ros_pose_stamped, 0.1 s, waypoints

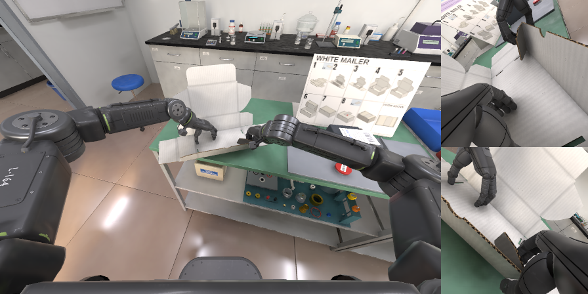R 528 -125 839, 8 3 -100, 96 28 8, 21, tips 13 24 104, 18 58 105, 4 57 104, -10 53 103, -24 54 92. L 581 64 814, 1 0 -100, -38 93 -1, 63, tips 12 -2 105, 17 -76 106, 3 -79 105, -10 -80 102, -23 -79 90. Base. Head 0 48. Camera 129 -1 1271, 67 0 -74, 0 -100 0
right_pose: {position: {x: 0.5282, y: -0.1245, z: 0.8389}, orientation: {x: 0.598, y: 0.801, z: 0.034, w: 0.023}}
right_gripper: {position: 0.0213}
right_thumb: {thumb_x: 0.0131, thumb_y: 0.0237, thumb_z: 0.1037}
right_index: {index_x: 0.0178, index_y: 0.0579, index_z: 0.1054}
right_middle: {middle_x: 0.0038, middle_y: 0.0573, middle_z: 0.1043}
right_ring: {ring_x: -0.0105, ring_y: 0.0529, ring_z: 0.1025}
right_little: {little_x: -0.0236, little_y: 0.0545, little_z: 0.0919}
left_pose: {position: {x: 0.5806, y: 0.0637, z: 0.8144}, orientation: {x: -0.191, y: 0.981, z: -0.003, w: 0.002}}
left_gripper: {position: 0.0629}
left_thumb: {thumb_x: 0.0122, thumb_y: -0.0016, thumb_z: 0.1046}
left_index: {index_x: 0.0170, index_y: -0.0756, index_z: 0.1056}
left_middle: {middle_x: 0.0031, middle_y: -0.0786, middle_z: 0.1047}
left_ring: {ring_x: -0.0104, ring_y: -0.0796, ring_z: 0.1017}
left_little: {little_x: -0.0229, little_y: -0.0786, little_z: 0.0904}
base: {forward: 0.0000, left: 0.0000, turn_left: 0.000}
head: {pan: -0.001, tilt: 0.839}

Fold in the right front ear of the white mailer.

right_pose: {position: {x: 0.5340, y: -0.1473, z: 0.8393}, orientation: {x: 0.602, y: 0.797, z: 0.035, w: 0.024}}
right_gripper: {position: 0.0354}
right_thumb: {thumb_x: 0.0131, thumb_y: 0.0159, thumb_z: 0.1044}
right_index: {index_x: 0.0178, index_y: 0.0670, index_z: 0.1041}
right_middle: {middle_x: 0.0038, middle_y: 0.0639, middle_z: 0.1053}
right_ring: {ring_x: -0.0105, ring_y: 0.0624, ring_z: 0.1025}
right_little: {little_x: -0.0235, little_y: 0.0638, little_z: 0.0919}
left_pose: {position: {x: 0.5791, y: 0.0658, z: 0.8008}, orientation: {x: -0.190, y: 0.982, z: 0.000, w: 0.000}}
left_gripper: {position: 0.0644}
left_thumb: {thumb_x: 0.0124, thumb_y: -0.0010, thumb_z: 0.1047}
left_index: {index_x: 0.0172, index_y: -0.0777, index_z: 0.1055}
left_middle: {middle_x: 0.0032, middle_y: -0.0783, middle_z: 0.1050}
left_ring: {ring_x: -0.0104, ring_y: -0.0800, ring_z: 0.1017}
left_little: {little_x: -0.0236, little_y: -0.0798, little_z: 0.0895}
base: {forward: 0.0000, left: -0.0004, turn_left: 0.000}
head: {pan: -0.003, tilt: 0.839}
